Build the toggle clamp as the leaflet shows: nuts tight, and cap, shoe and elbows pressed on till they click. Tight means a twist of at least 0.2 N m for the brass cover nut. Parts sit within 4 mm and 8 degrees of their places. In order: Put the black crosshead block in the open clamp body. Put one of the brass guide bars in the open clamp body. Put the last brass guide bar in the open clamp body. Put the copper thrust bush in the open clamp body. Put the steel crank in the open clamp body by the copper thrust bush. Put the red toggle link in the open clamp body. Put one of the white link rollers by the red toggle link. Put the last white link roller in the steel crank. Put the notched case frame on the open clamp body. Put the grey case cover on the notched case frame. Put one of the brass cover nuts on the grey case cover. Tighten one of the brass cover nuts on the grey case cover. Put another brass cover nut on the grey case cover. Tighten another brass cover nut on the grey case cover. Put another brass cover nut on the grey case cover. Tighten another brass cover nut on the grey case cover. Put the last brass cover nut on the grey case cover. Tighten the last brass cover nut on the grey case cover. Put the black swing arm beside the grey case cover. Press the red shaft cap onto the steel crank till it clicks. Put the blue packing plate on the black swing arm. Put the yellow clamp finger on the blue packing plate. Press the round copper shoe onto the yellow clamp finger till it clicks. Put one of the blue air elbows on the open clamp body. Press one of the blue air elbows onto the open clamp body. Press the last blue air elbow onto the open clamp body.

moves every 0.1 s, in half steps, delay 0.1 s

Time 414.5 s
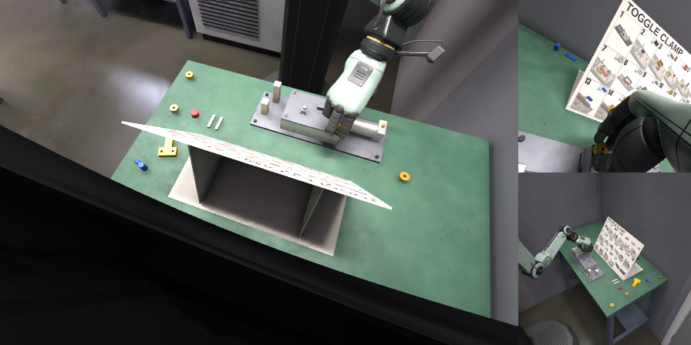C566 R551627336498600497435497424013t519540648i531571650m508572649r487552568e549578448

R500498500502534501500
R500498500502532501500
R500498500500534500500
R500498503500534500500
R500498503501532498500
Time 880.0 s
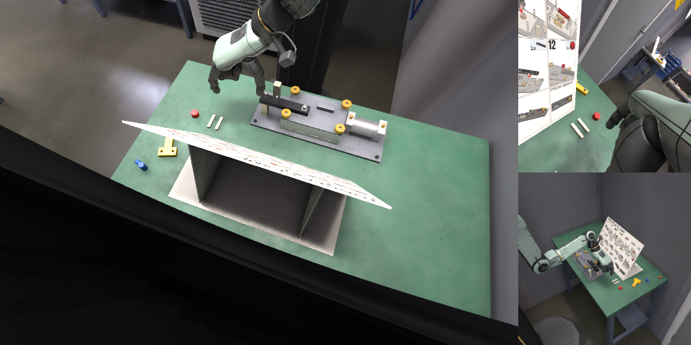C566 R486620358500600503400500505064t520500649i519613650m508552589r486548579e535562443

R433514500495478504500t500498500i500501500
R436514499496478505500t500495500i500504500
R440514500496478505500t500493499i500507499
R446518502498480503500
R452520504498480503500
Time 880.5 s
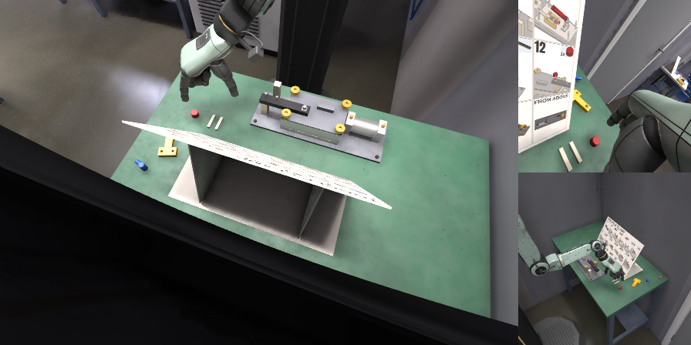C566 R467623358498600500401498484076t519492649i519621649m508552589r486548579e533563446

R456518502497482500500t500499500
R464516501497484500500
R474512501499490502500
R487508500499494502500
R496502499
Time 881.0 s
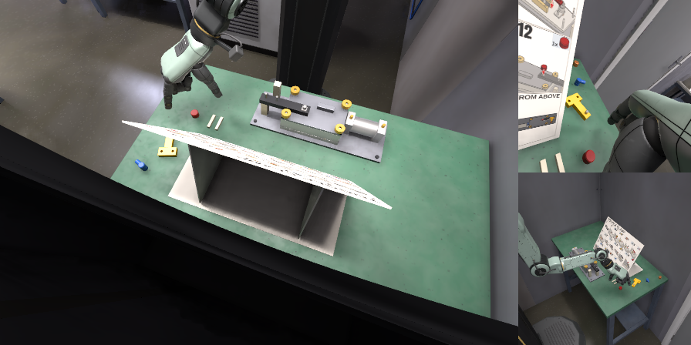C566 R457628359498600498405498470080t519489648i519623649m508552589r486548579e531562445

hold
hold
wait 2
Ri502500500m499500506
Rt500499500i506501500m499505526
Rt500498499i508502500m498531550
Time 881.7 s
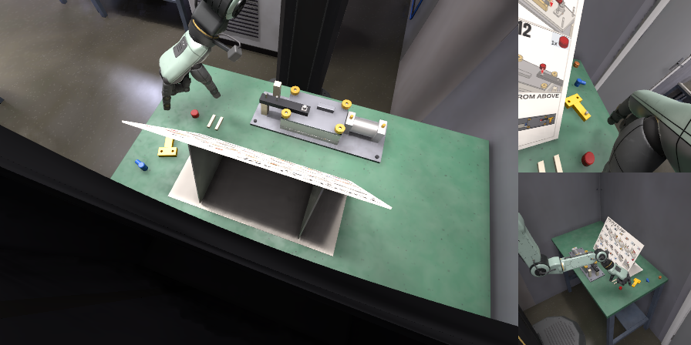C566 R456628359497600498405497468080t519489648i519623649m508552590r486548579e531562446

Ri508502500m500560551
Ri506501500m500566530
Ri503501500m503535507
Rm502518499
hold
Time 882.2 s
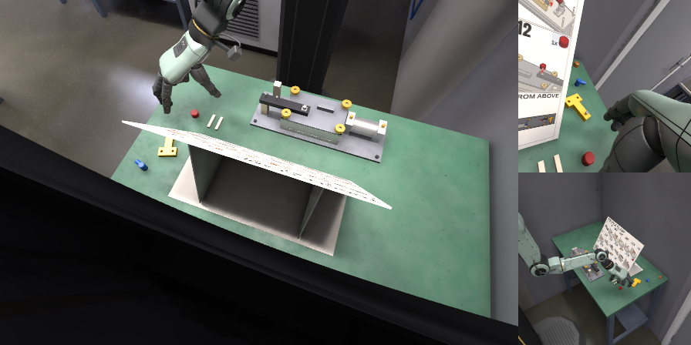C566 R456628359497600498405497468114t519487647i530625649m507616651r486548579e531562446

Rt500499500
hold
hold
hold
R500502500t500501500i500495501m500498500
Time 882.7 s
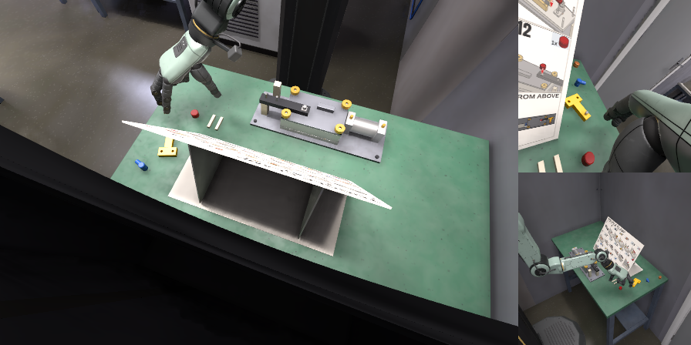C566 R456628359497600498405497468116t519487647i531626649m508626650r486548579e531562446

Rt500504501i500492501m500495500
R497504500t500507501i500490501m500492500
R497506500t500510501i500490500m500490500
R498508499500498500500t500511500i500490500m500489500
R498508499t500511500i500490500m500489500
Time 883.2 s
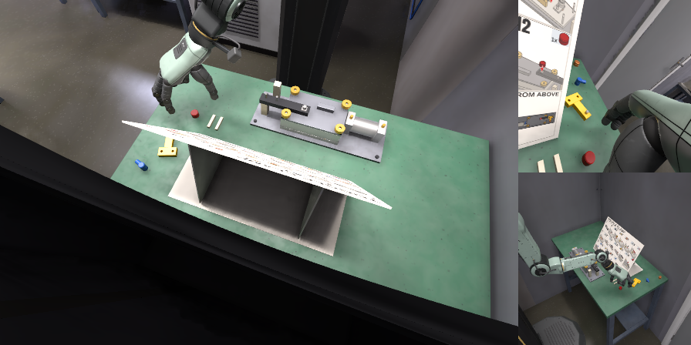C566 R456630359497600498405497468098t520497649i530612650m508615650r486548579e531562445

R499508502t500510500i500490500m500489500
R499510502t500510500i500490500m500490500
R499510502500498500500t500511500i500490500m500490500
R497508500t500510500i500489500m500490500
R497508500t500510500i500489500m500489500
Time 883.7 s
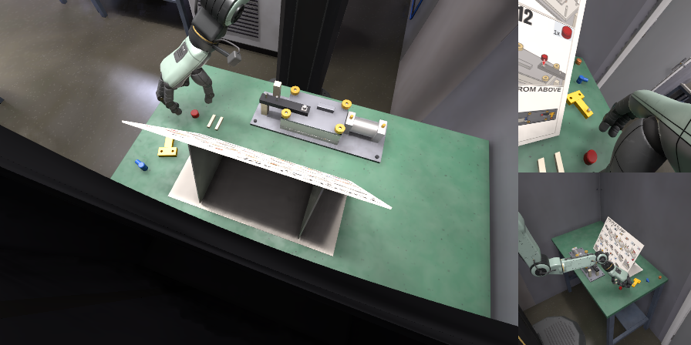C566 R455632359497600498406497466064t520514649i530595650m508598650r486548579e530562445

R497506500502498501500t500509500i500489500m500489500
R499508502t500509500i500494500m500489500
R500510500t500510500i500494500m500495500
R500508500t500508500m500495500
R498508499t500504500
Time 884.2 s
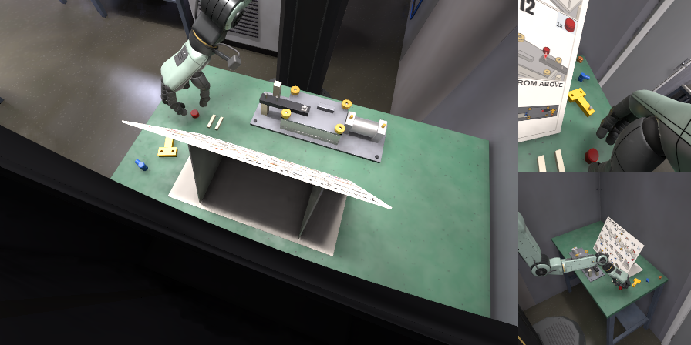C566 R455634359497600499406497465038t520527649i530583650m508584650r486548579e530562445

R499510502i500498500m500499500
R502510501t500507498i500496499m500496499r500500499
R502510501t500501500i500500499m500499500r500500501
R500512500i500501500r500500501
R500514500
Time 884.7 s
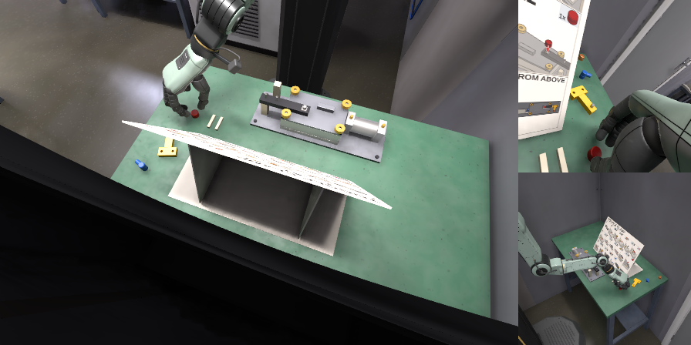C566 R454637359497600499406497465026t520534648i530578649m508579649r486548579e530562444

R500514500
R501512498
R500512500
R500510500
R498506499
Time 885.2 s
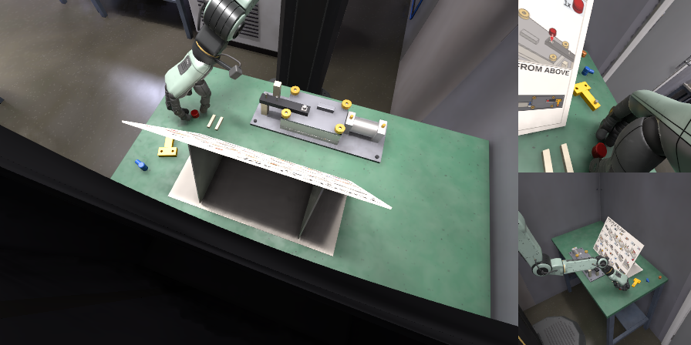C566 R455641359497600499406497465029t520532649i530580650m508580650r486548580e529562443

hold
hold
Rt500501500
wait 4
R502502501500498500500t500503500i500498500m500499500
Rt500506500i500495500m500495500
R500502503t500506500i500495500
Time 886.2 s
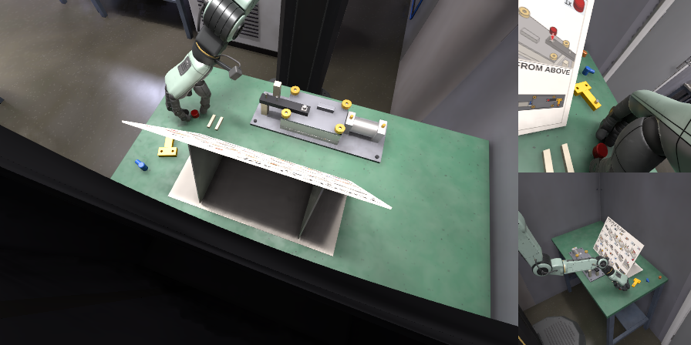C566 R454641359497600499406497465029t519532649i530580650m508580650r486548580e529562443

Rt500506500i500495500m500495500
Rt500506500i500495500m500495500
Rt500506500i500495500m500495500
Rt500501499i500499500m500495500
Rt500506498i500497499m500498499r500500499
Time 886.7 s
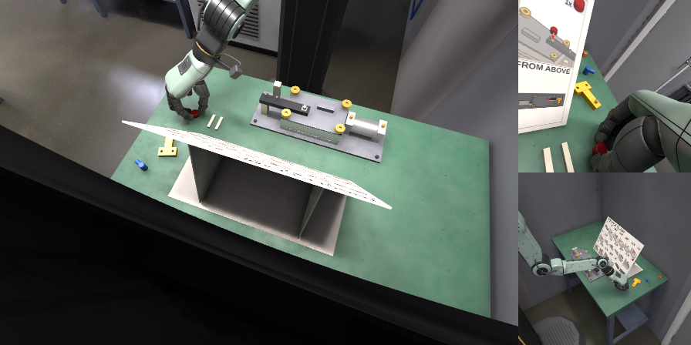C566 R455641359497600499407497465015t520538650i531572651m508573650r486548580e529562444

Rt501513496i499494498m499496498r500500497
Rt502520494i499491497m499494496r500500496
Rt502520494i498491497m499493497r500500496
Rm500492497r500500497
Rr500500497
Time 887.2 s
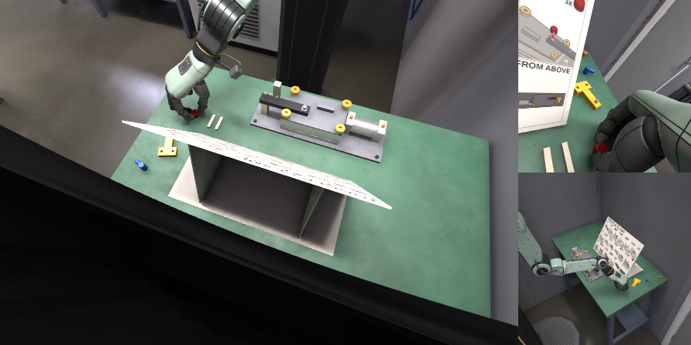C566 R455641360497600499407497465012t520541649i531571650m508572649r486548576e529562444

Rr500501497
Rr500501497
Rr500501497
hold
Rr500501497
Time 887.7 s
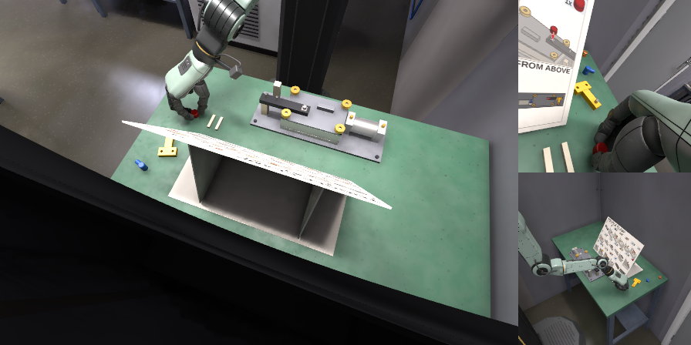C566 R455641360497600499407497465012t520540649i531572650m508572650r486550571e529562444

hold
R500496500
R501490498r500501499
R504480498
R506470499
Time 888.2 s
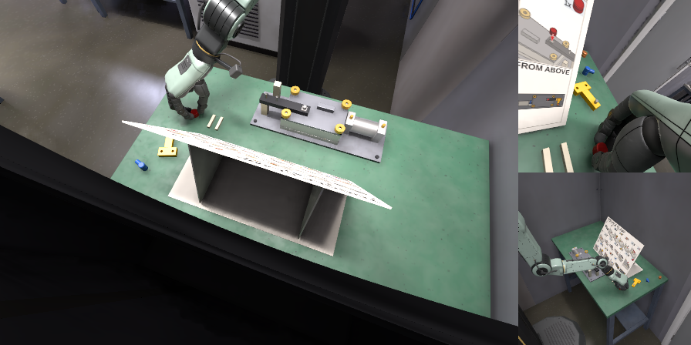C566 R455640359497600499407497465012t520541649i531572650m508572650r486551568e529562444

R511464498
R518464496
R533464492
R548462489
R558464486501498498500
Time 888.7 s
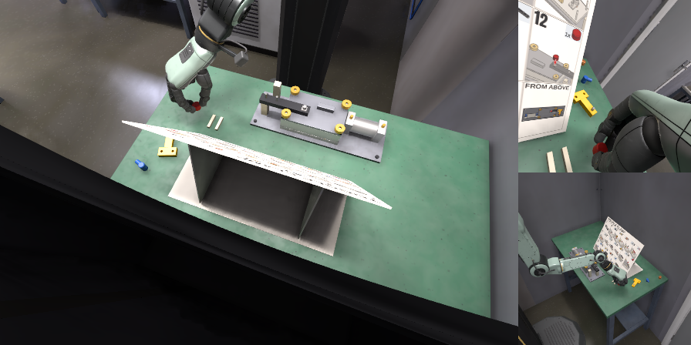C566 R459631358497600498406497465012t520541649i531572650m508572650r486551568e532563447

R561464485501496498500
R562464487
R562468487500496500500
R565474486
R568482489500496497500
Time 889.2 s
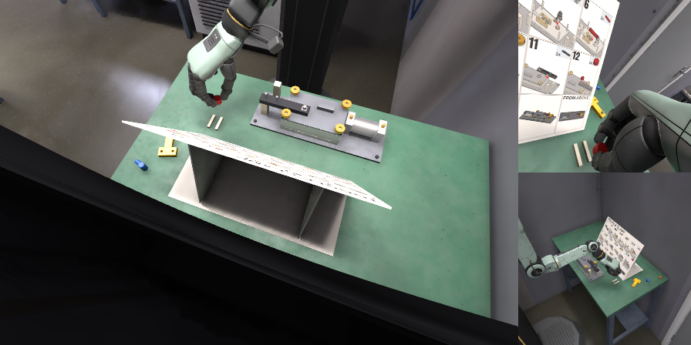C566 R476621355496600498407496462012t520541649i531572650m508572650r486551568e536563451

R572490491
R574494491501496498500
R573496492501494498500
R572496494
R572498494500496497500
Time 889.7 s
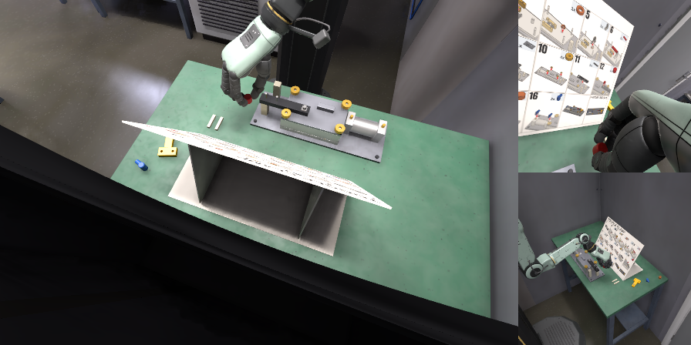C566 R496617352497600498409496459012t520541649i531572650m508572650r486551568e538563454

R572498494501494498500
R571500495501494498500
R568502496500494497500
R561504498500492497500
R557506497501492498500
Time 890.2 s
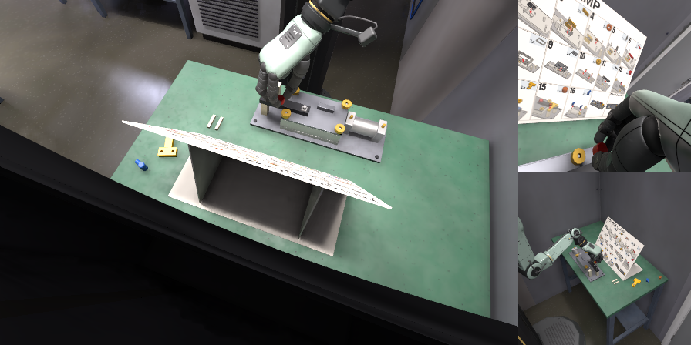C566 R516617351497600498411497455012t520541649i531572650m508572650r486551568e539563456

R548508499501494498500
R541510498500494500500
R530512500
R520512500500498497500
R511508498
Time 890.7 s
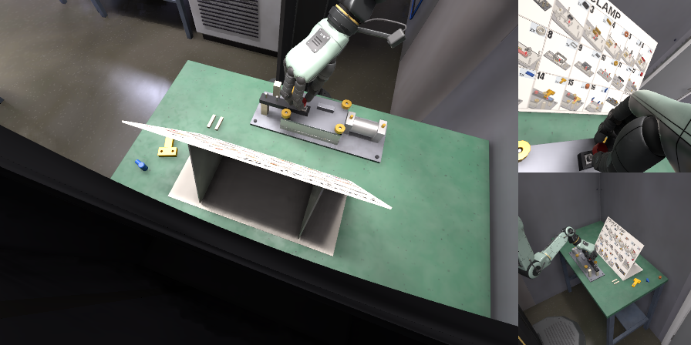C566 R528619351497600498414496450012t520541649i531572650m508572650r486551568e539563456

R506506499
hold
hold
hold
hold
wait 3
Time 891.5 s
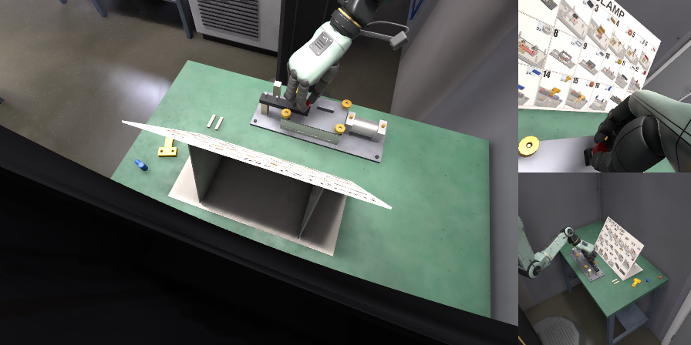C566 R530621351498600498414497450012t520541649i531572650m508572650r486551568e539563455

hold
R500502503
R499504504
Rt501517495i498490497m500492496
hold
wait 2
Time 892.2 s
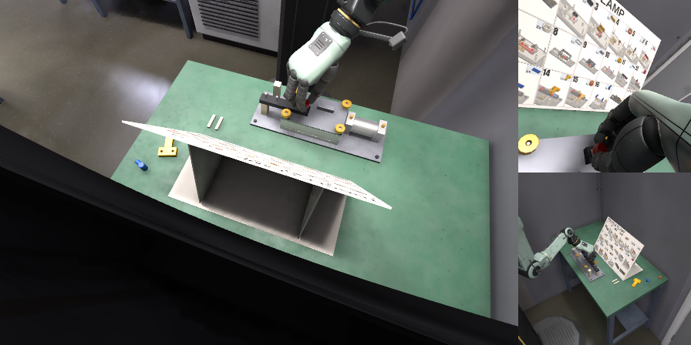C566 R530621351498600498414497450012t520540649i530572650m508571650r486551568e539563456

hold
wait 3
R500500497
hold
hold
hold
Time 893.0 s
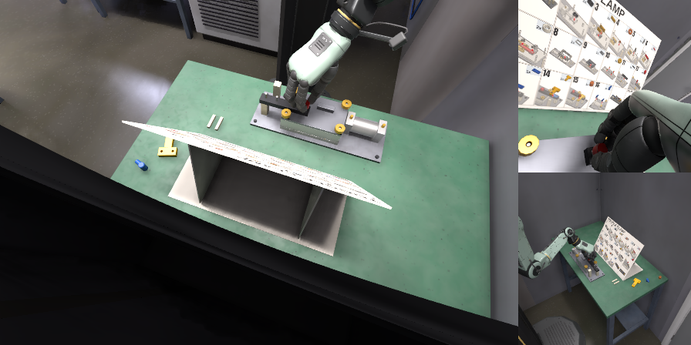C566 R530621351498600498414497450013t519540649i530571650m509571649r486551568e539563456

hold
R501500498
R501502498
R500504500
R500506500
R500506500
hold
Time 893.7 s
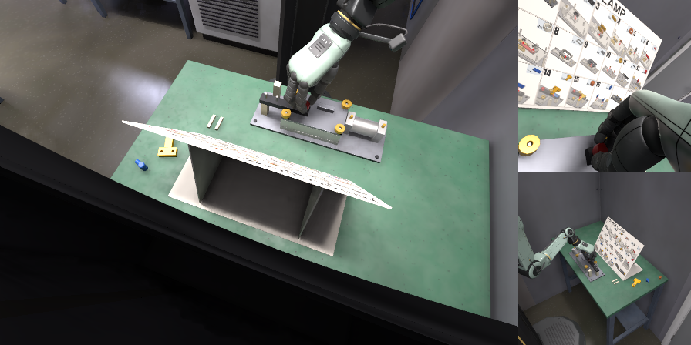C566 R530622351498600498414497450012t519540649i530571650m509571649r486551568e539563455

hold
hold
Rt502519494
Rt503522493i499489496m499491496
R500502500t504529489i498485494m499488494
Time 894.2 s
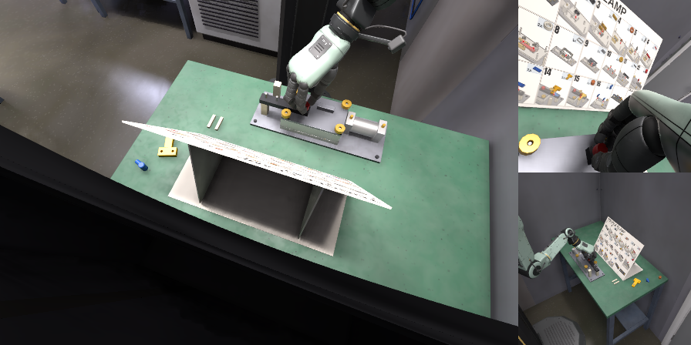C566 R530623351498600498414497450012t519540649i530571650m509571649r486551568e539563455

R500504500t504530488m499487494
R500506500t504531488i497485494m499486494
R500506500
hold
hold
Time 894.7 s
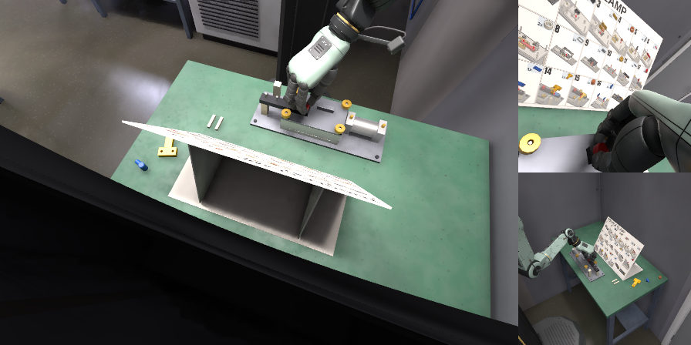C566 R530623351498600498414497450011t519541649i531570650m508571649r486551568e539563455

hold
R500506500
R500510500t503527489i497487495m499486493
R500510500
R500512500
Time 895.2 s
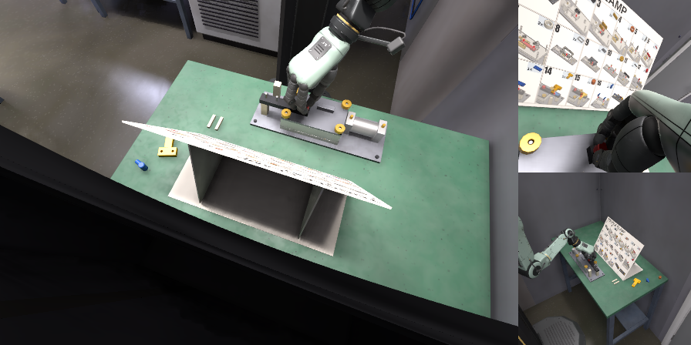C566 R530624351498600498414497450007t520544648i531568649m508570649r486551568e539563455

hold
hold
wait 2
R500508500t503524491i497489496m500488495
R500506500t503521492i498490496m500489495
R500504500t502520493i498491497m500490496
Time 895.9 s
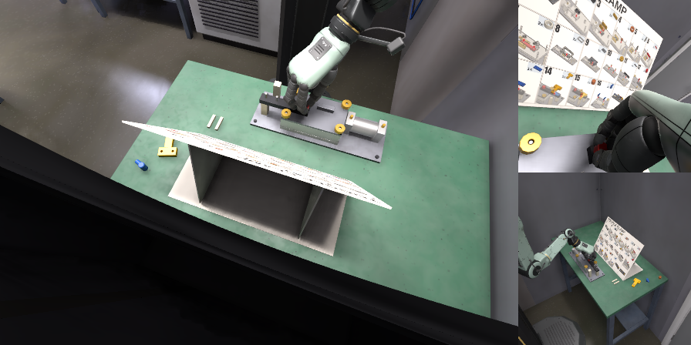C566 R530624351498600497414497450007t520543648i531568649m508570649r486551568e539563455

R500500500t502519493m500491496
R500498500t502518494i498492497
R500496500t502517494
hold
Rt501516495
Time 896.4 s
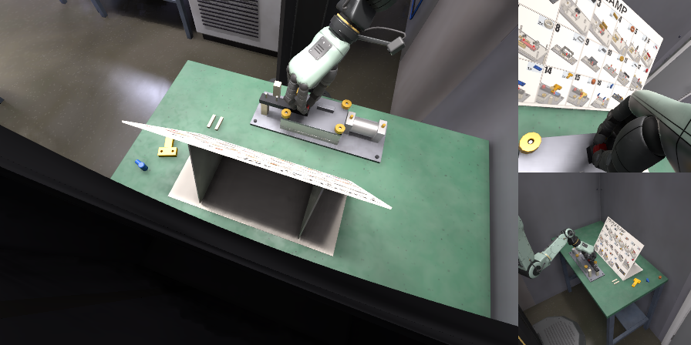C566 R530624351498600498414497450008t520543648i531568649m508571649r486551568e539563455

hold
hold
Ri498492497
Rt501508497i499496498m500496498
Rt500500499i501500500m500499500
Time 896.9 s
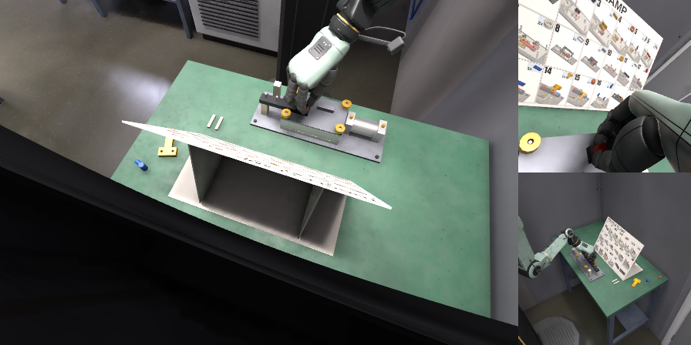C566 R530624351498600498414497450008t520543649i531568649m508570649r486551568e539563455

Rt500499500i500501500m500501500
hold
Rt500500501i499501500m500502500
Rt500499500i500501500m500502500
Rt500496500i500505500m500505500r500500501
Rt500492499i500510500m500509500r500498505
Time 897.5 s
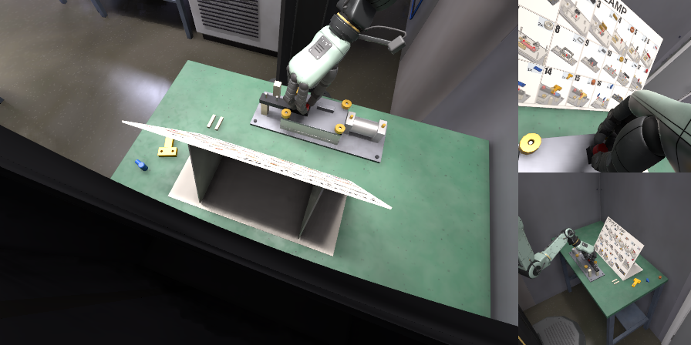C566 R531623351498600498414497450013t519540649i531570650m508573649r486551568e539563455

Ri500508500m500506500r500499506
Rt500496500r500499506
Rr500499506
Rr500499505
Rr500499504
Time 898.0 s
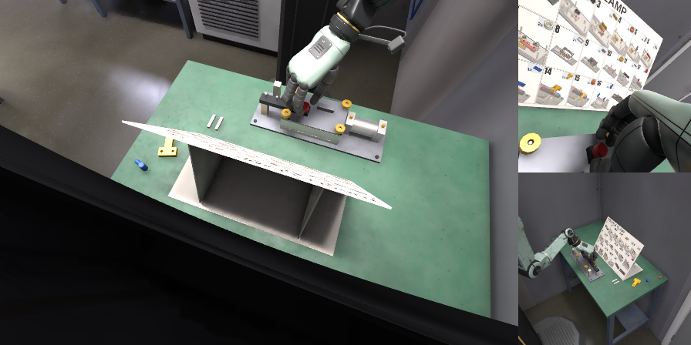C566 R530623351498600498414497450029t519532649i531580649m508580649r486549576e539563455

hold
hold
R500496500
R498490499
R500484500
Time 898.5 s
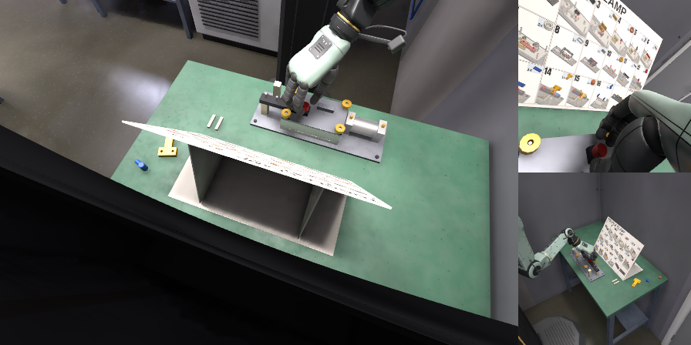C566 R530623351498600498414497450029t519532649i531580649m508580649r486548579e539563455

R500478500
R500472500
R505470496
R517474488502496501500
R530480477502492501500
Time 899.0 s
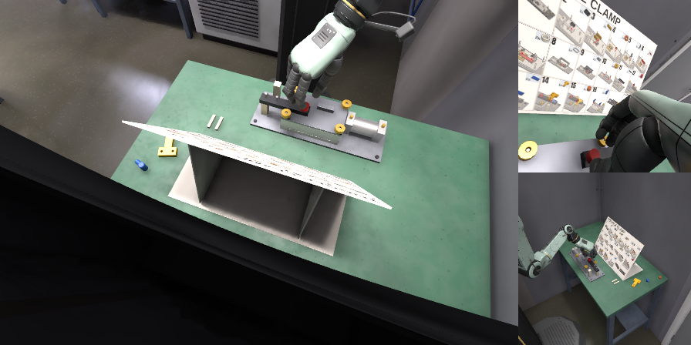C566 R531616351498600498414497450029t519532649i531580649m508580649r486548579e539563455

R545488463501488498500
R557492453501486498500
R564494448501484498500
R566494445501484498500
R569494444501484498500
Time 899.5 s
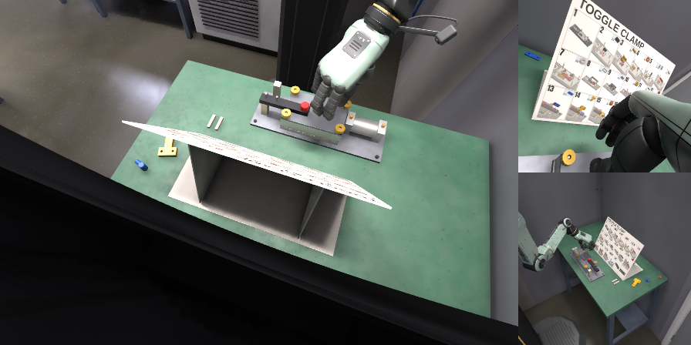C566 R544613340498600499420498440029t519532649i531580649m508580649r486548579e542563445

R569496444500484497500
R563498442500484497500
R554500438500484497500
R547504430500486497500
R539508424501488498500
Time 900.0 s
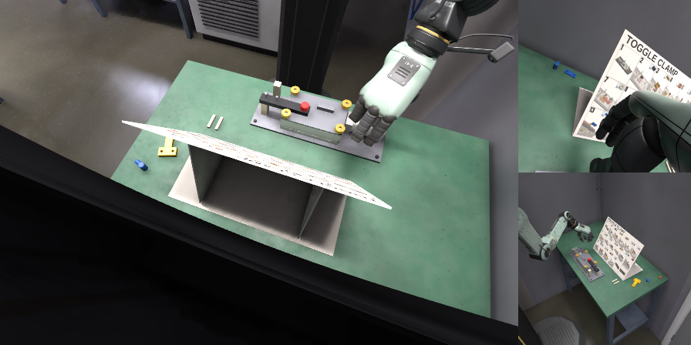C566 R562612324500600500430500428029t519532649i531580649m508580649r486548579e549559429

R537512420501488498500
R535514419500488497500
R531512426500490497500
R526510435498490499500
R519506452498492499500
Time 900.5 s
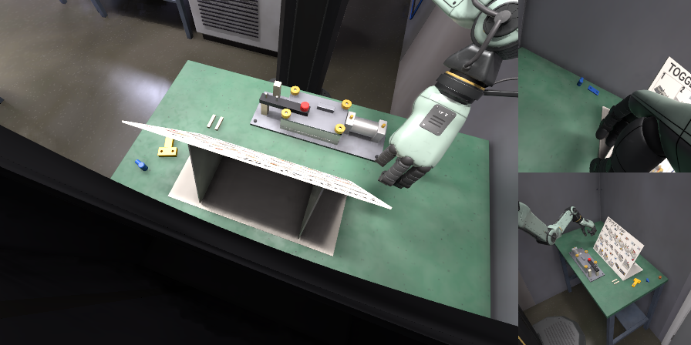C566 R572616302501600502439502421029t519532649i531580649m508580649r486548579e557549408

R511504468
R504502485
hold
hold
hold
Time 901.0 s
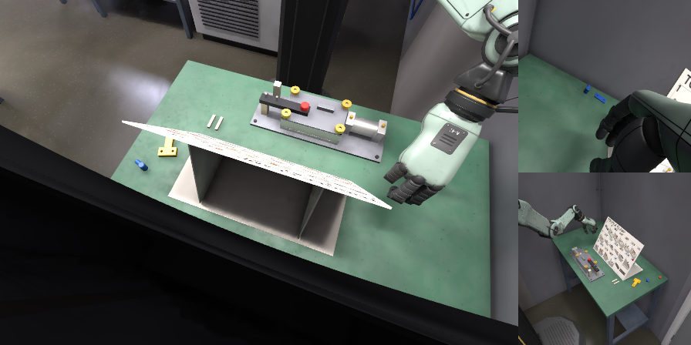C566 R576617295501600501442502419029t519532649i531580649m508580649r486548579e559543400

hold
hold
R499502502
hold
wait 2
Rt500499500i499502501m500499500
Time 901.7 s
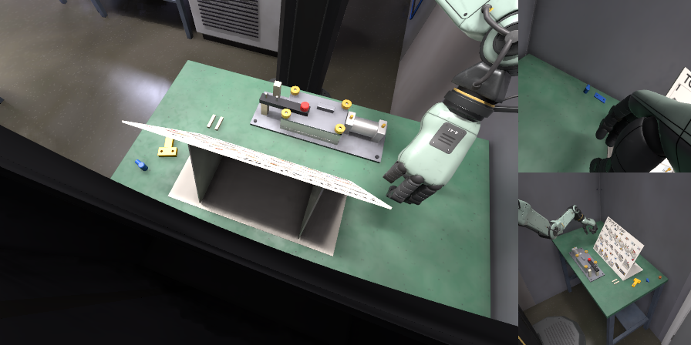C566 R575617295501600501442502419029t519532649i531580649m508580649r486548579e559544400

Rt500490502i498514503m499491495
Rt500474502i497529503m498478474
Rt500462499i492535499m499476456
Rt501470498i494530496m502487454
Rt501480497i493516496m502495469
Rt500491498m500499487
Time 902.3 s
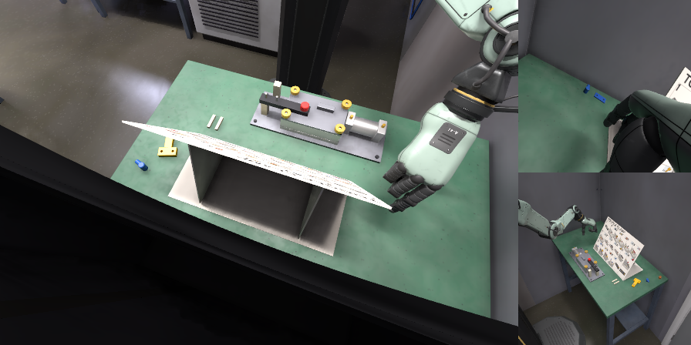C566 R575617295501600501442502419072t519496650i524619651m507554604r486548579e559544400

Rm500499495
Ri499500500
R500498500
hold
Re499508502
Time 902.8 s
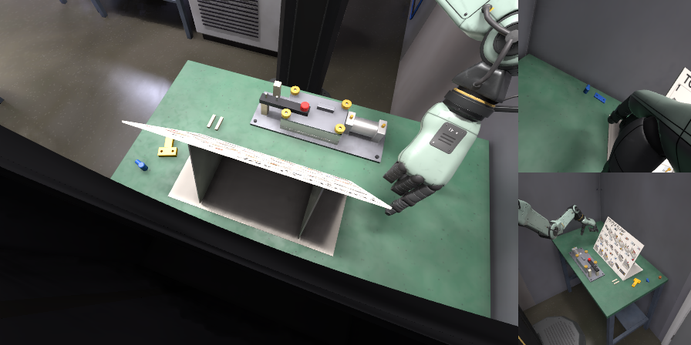C566 R575617295501600501442502419083t519487647i520625648m508553590r486548579e559544400

hold
Re498516503
Re498522503
R500500500e498524503
Re499524502
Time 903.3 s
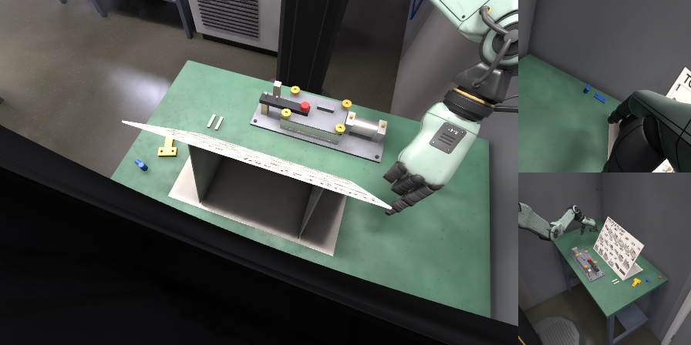C566 R575617295501600501442502419083t519487647i520625648m508553590r486548579e559547401

Re499526502
Re499528502
Re499530502
Re499534502
R500498500e500536500
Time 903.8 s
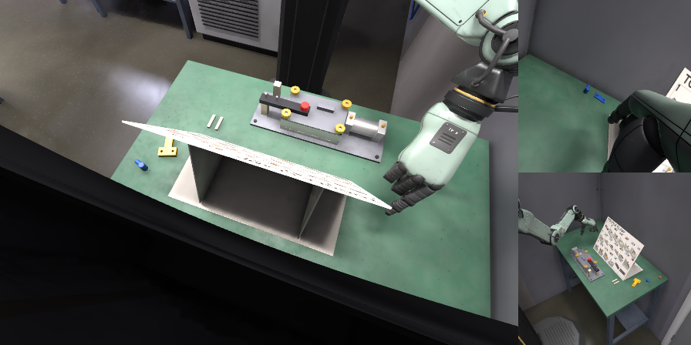C566 R575617295501600501442502419083t519487647i520625648m508553590r486548579e559555402

Re500536500
Re500536497
Re500538497
Re501538496
Re501536496
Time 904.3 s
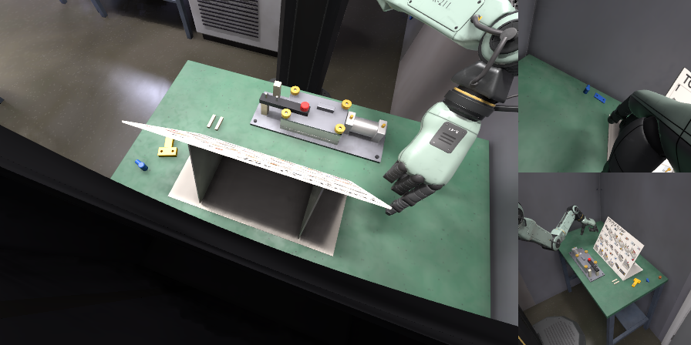C566 R575617295501600501442501419083t519487647i520625648m508553590r486548579e559565402

Re502534494
Re502534494
Re502534494
Re503534492
Re502534491
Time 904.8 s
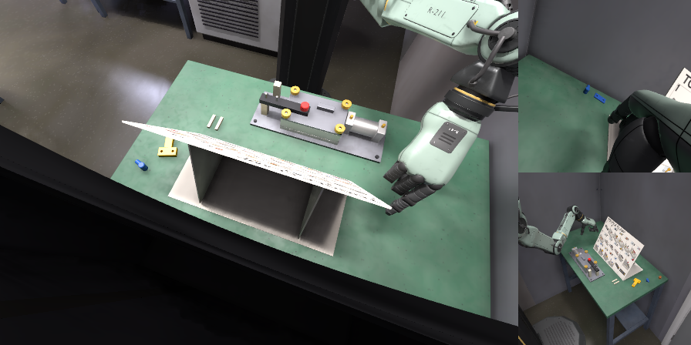C566 R575617295501600501442501419083t519487647i520625648m508553590r486548579e559575400

Re503534490
Re503534490
Re503532490
Re503530490
Re503530490
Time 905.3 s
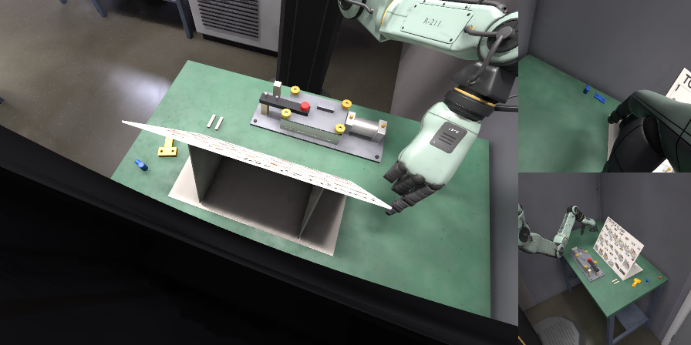C566 R575617295501600501442502419083t519487647i520625648m508553590r486548579e560585398

Re504530488
Re504530488
Re504530488
Re504528488
Re505526486
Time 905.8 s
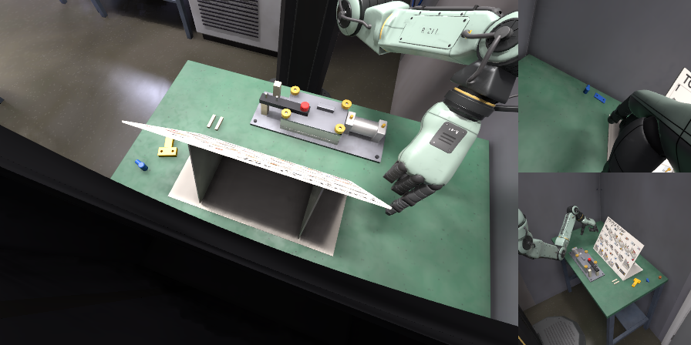C566 R575617295501600501442502419083t519487647i520625648m508553590r486548579e561594395

Re505526486
R500502500e504524488
Re503520490
Re502516491
Re502514494
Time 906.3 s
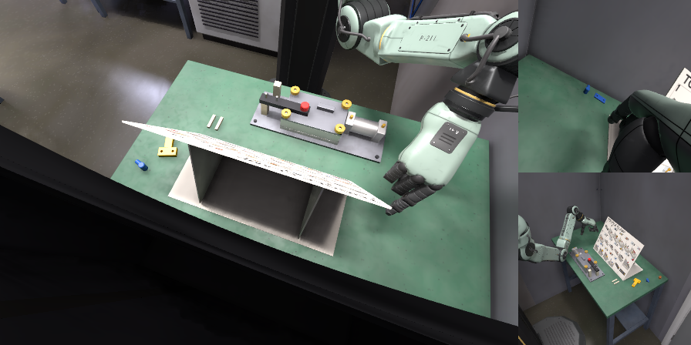C566 R575617295501600501442502419083t519487647i520625648m508553590r486548579e563600392

Re502510494
Re501510496
hold
Re500506497
R500502500
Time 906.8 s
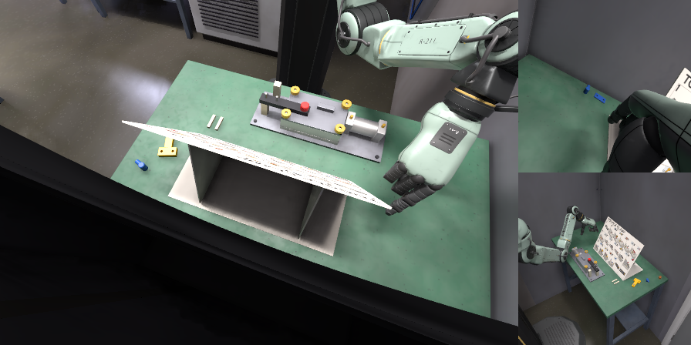C566 R575617295501600501442502419083t519487647i520625648m508553590r486548579e563603390

hold
hold
R496502492
R493506480
R487510463
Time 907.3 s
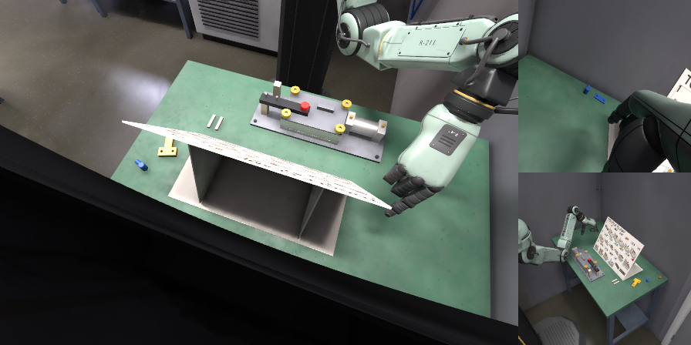C566 R575617294501600501442502419083t519487647i520625648m508553590r486548579e563603389

R483512450501498498500
R481514438
R480516433
R476518432
R476518432
